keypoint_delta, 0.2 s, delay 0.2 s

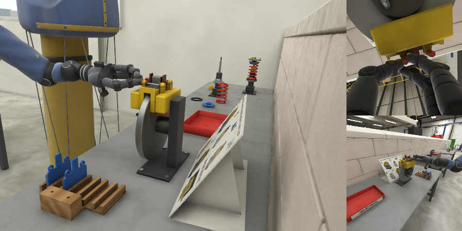R -112 159 838, 94 1 -33, 31 -34 89, 0, tips 0 -12 176, 15 13 178, -15 -1 173. Base. Camera 463, 2 31 95, 100 -6 0

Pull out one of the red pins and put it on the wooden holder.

R491500504500500500500500500t500523488i500477490m500492496 B500500500
